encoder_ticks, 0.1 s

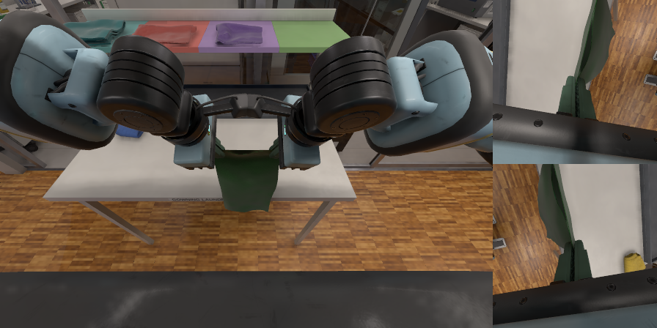R joints 112 32 -74 128 74 -92 1, 428 -63 1063, 41 20 -89, 91 0 42, 2. L joints 122 33 -84 128 77 -84 3, 429 59 1064, 40 -21 -89, -91 1 -42, 2. Torso joints 439. Base. Head 0 52. Camera 171 0 1344, 62 0 -78, 0 -100 0
3324,2416,1203,3509,2887,997,2062,2,3433,2429,1091,3504,2927,1098,2080,2,439,0,0,2048,2047,2634

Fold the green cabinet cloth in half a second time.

3309,2417,1191,3474,2858,1018,2026,1,3418,2431,1073,3475,2897,1119,2051,1,438,0,0,2048,2048,2633
